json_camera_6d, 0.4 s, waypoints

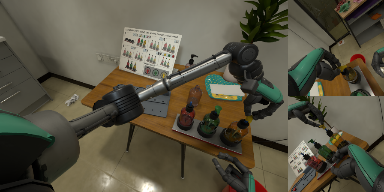R 264 222 446, -50 -49 72, 86 -39 33, 15, tips 15 32 124, 23 62 125, 6 62 125, -10 40 66, -21 39 60. L 354 58 416, 11 72 69, -93 -18 33, 4, tips 14 -38 124, 24 -56 126, 6 -56 125, -10 -40 66, -21 -39 60. Base. Head 27 39. Camera 1304, -5 -71 -71
{"right": {"position": [0.264, 0.222, 0.446], "rotation": [-0.125, -0.780, -0.613, 0.858, -0.395, 0.328], "gripper": 0.015, "thumb": [0.015, 0.032, 0.124], "index": [0.023, 0.062, 0.125], "middle": [0.006, 0.062, 0.125], "ring": [-0.010, 0.040, 0.066], "little": [-0.021, 0.039, 0.060]}, "left": {"position": [0.354, 0.058, 0.416], "rotation": [-0.357, 0.675, -0.645, -0.928, -0.176, 0.329], "gripper": 0.004, "thumb": [0.014, -0.038, 0.124], "index": [0.024, -0.056, 0.126], "middle": [0.006, -0.056, 0.125], "ring": [-0.010, -0.040, 0.066], "little": [-0.021, -0.039, 0.060]}, "base": [0.000, 0.000, 0.000], "head": [0.470, 0.679]}

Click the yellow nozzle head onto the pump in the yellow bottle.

{"right": {"position": [0.264, 0.222, 0.446], "rotation": [-0.124, -0.780, -0.613, 0.858, -0.395, 0.328], "gripper": 0.015, "thumb": [0.015, 0.032, 0.124], "index": [0.023, 0.062, 0.126], "middle": [0.006, 0.061, 0.125], "ring": [-0.010, 0.040, 0.066], "little": [-0.021, 0.039, 0.060]}, "left": {"position": [0.356, 0.061, 0.422], "rotation": [-0.357, 0.674, -0.647, -0.928, -0.177, 0.327], "gripper": 0.004, "thumb": [0.016, -0.037, 0.125], "index": [0.024, -0.056, 0.126], "middle": [0.007, -0.056, 0.126], "ring": [-0.010, -0.040, 0.066], "little": [-0.021, -0.039, 0.059]}, "base": [0.000, 0.000, 0.000], "head": [0.469, 0.679]}
